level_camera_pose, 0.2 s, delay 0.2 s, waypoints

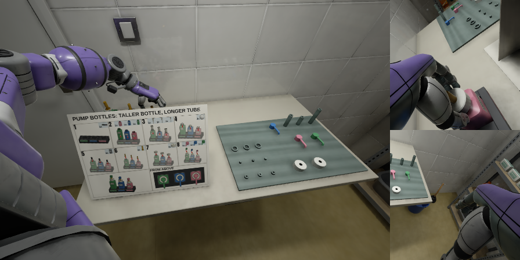R 542 148 -27, 0 100 0, 60 0 80, 96, tips 15 -12 123, 21 106 124, 4 106 125, -13 107 122. L -184 426 528, -1 100 0, -99 -1 -16, 44, tips 16 -17 125, 23 -76 125, 6 -77 125, -10 -42 56. Base. Head 37 46. Camera 557, 0 71 70, 100 0 0
R635537243500600500560500580096t500500500i500500500m500500500r500500500 L454607382499600500401499484044t500500500i500500500m500500500r500500500 B500500500 E500500

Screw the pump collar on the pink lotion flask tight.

R636537243500600500560500580096 L454606382500600500429499430046t499501500r500501506 E497499
